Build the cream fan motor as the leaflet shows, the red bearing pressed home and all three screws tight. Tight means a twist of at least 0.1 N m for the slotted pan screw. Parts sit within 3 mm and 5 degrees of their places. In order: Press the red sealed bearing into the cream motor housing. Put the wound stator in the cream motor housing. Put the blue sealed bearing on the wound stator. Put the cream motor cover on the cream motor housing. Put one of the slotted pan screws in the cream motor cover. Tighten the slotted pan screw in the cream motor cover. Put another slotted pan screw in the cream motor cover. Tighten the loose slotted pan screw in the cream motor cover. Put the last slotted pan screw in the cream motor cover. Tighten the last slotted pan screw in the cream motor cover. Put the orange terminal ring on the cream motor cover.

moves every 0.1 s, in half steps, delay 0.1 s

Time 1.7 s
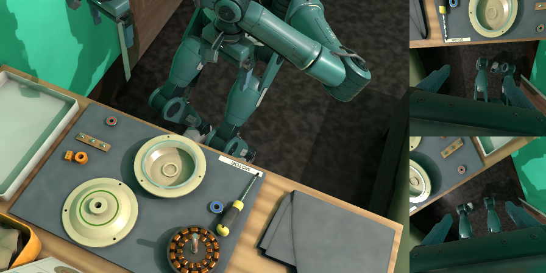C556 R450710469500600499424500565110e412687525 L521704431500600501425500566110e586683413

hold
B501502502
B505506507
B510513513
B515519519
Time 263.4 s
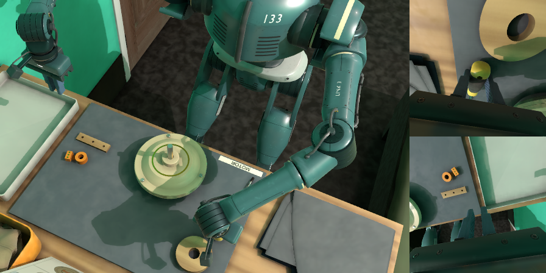C556 R414732439499600500409499542015e414691512 L524771361518594530414500551031e578695377

L500500500500500500500
hold
hold
hold
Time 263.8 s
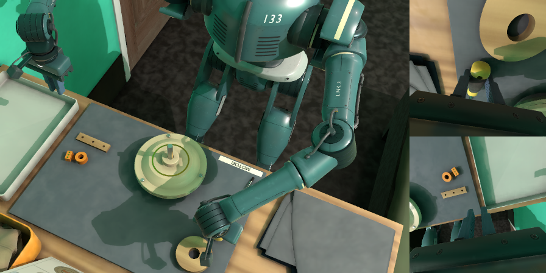C556 R414732439499600500409499542015e414691512 L524771361518594530414500551031e578695377

L500500500500500500515
L500500500500500500511
hold
hold
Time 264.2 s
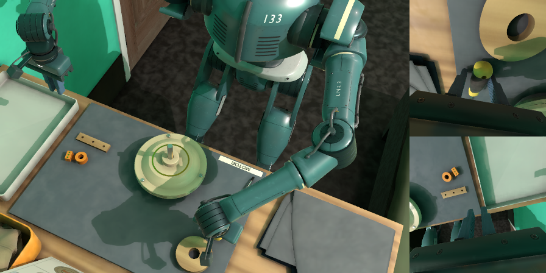C556 R414732439499600500409499542015e414691512 L524771361518594530414500551042e578695377

hold
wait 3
R500490500 L500500500500500500508
R502482497500504500533 L500498500
R509496480500514500500 L500488500497500501500
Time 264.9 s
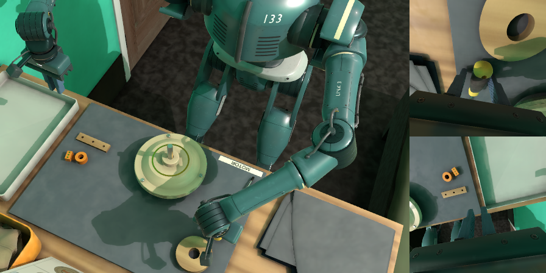C556 R414731439499600500410499543016e414691512 L524771361518594530414500551049e578695377

R516518463500526500500 L500474500
R524540449500548500500 L503454499
R528552442500566500500 L511436501499500502500
R529558440502574501500 L535426503494500503500
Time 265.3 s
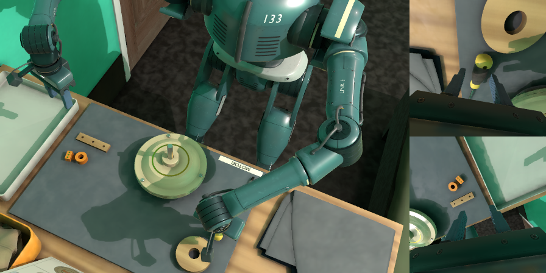C556 R418736430499600500425500566048e413691505 L525763361517594528414500551050e580691377

R526556446502576501500 L559430505490500506500
R525556447500578500500 L576434508486500508500
R524558449498578499500 L584440510485500510500
R523564451500572500500 L589444509483500509500e620460524
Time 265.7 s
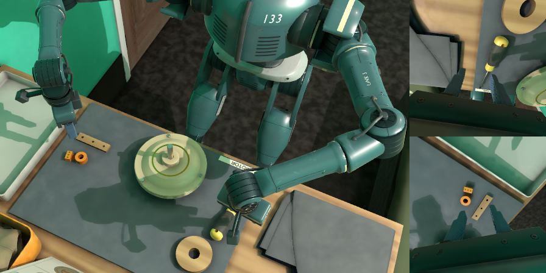C556 R424749418499600501473499596048e414696493 L538748362512597520414500551050e598680376

R521562454499562502500 L590450507483500509500e617470533
R516552468499544502500 L594452509483500509500e616482542
R507536483500526500500 L595456510485500510500e616496551
R503518495 L588462510487500507500e599500553
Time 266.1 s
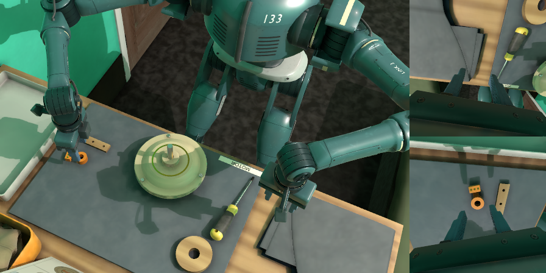C556 R428761410499600501513499599048e416701483 L558737364504600506414500551050e624674383

R501506498e499496502 L582470509491500504500
R500500500 L561482506494500503500
L539494504
L520500502
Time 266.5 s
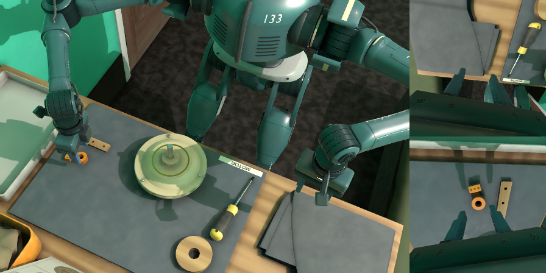C556 R428762409500600501515499599048e416702482 L574731365499600499414500551050e643676394

hold
hold
L500500500500500500500
R500502500500502500494
R496508503
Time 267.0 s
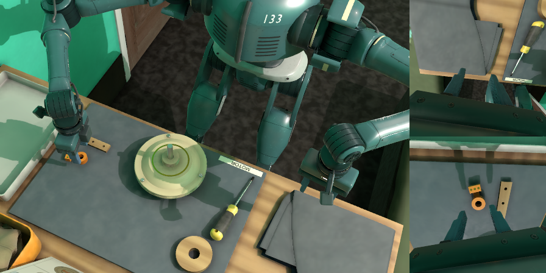C556 R428762409500600501515499599048e416702482 L575731366500600500414500551050e645677395

R493516505
R493528505500500500504
R495536504
R499532502
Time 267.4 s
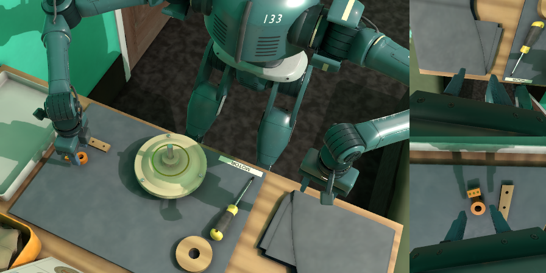C556 R427767410500600501516499599047e416703483 L575731366500600500414500551050e645677395

R499522502
R500510500
hold
hold
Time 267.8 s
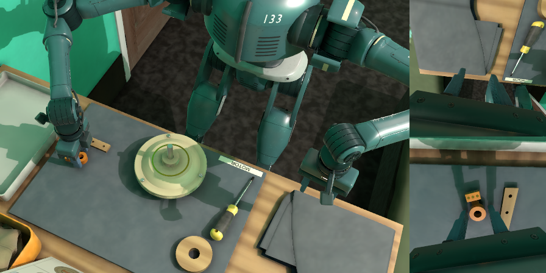C556 R427771410500600501516499599042e416705483 L575731366500600500414500551050e645677395

R500500500500500500486
hold
hold
hold
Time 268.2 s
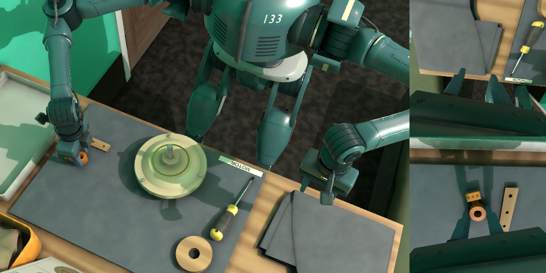C556 R427771410500600501516499599031e416705483 L575731366500600500414500551050e645677395

hold
R500500500500500500494
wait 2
R500488500
R500472500500498500500
R508454498500492500500
R523444497500484500500
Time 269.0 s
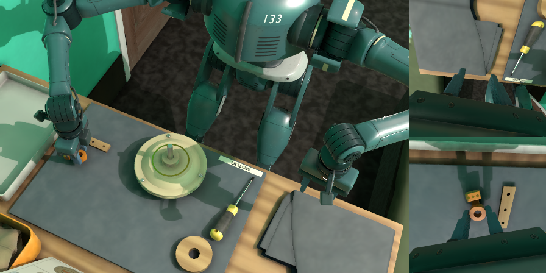C556 R427767410500600501514499599031e416704483 L575731366500600500414500551050e645677395

R545436493500470500500
R565434491500458500500
R578436488500448500500
R580444488500442500500
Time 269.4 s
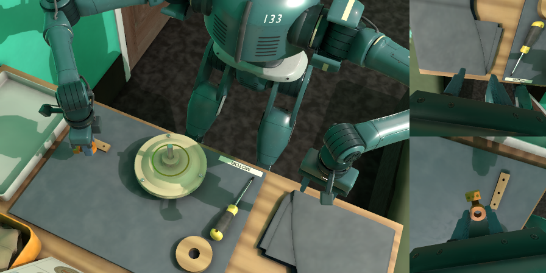C556 R438753408499600500489500599031e416700480 L575731366500600500414500551050e645677395

R582448489500440500500
R583450487500436500500
R586452486501436498500e520474447
R586454486501438498500
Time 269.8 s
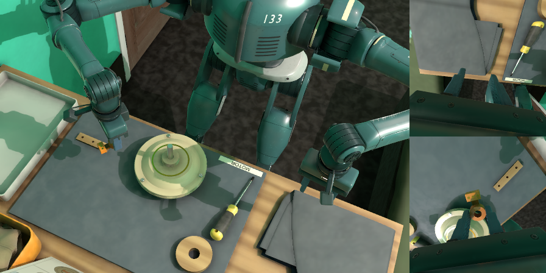C556 R456741405499600500445499583031e419696471 L575731366500600500414500551050e645677395

R587456487500440500500
R589458488500444500500
R585464488500454500500
R571472487500466500500e536472452
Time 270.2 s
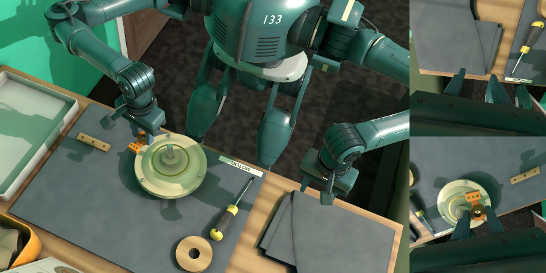C556 R475732403499600500415499552031e425691458 L575731366500600500414500551050e645677395

R553484491501478498500e524474470
R532494495500488500500e514482483
R515498497e507490492
Re501498498
